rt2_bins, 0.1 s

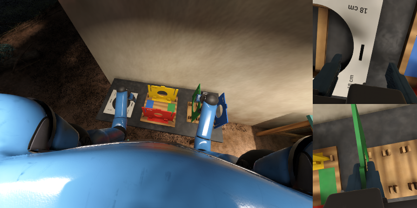R 545 -267 1021, 56 -3 -83, -5 -100 0, 10. L 521 304 888, 17 -1 -99, -5 -100 0, 76. Base. Camera 93 8 1725, 45 6 -89, 13 -99 0

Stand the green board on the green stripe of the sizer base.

0 127 137 140 128 128 128 254 128 128 128 128 128 128 49 128 128 128
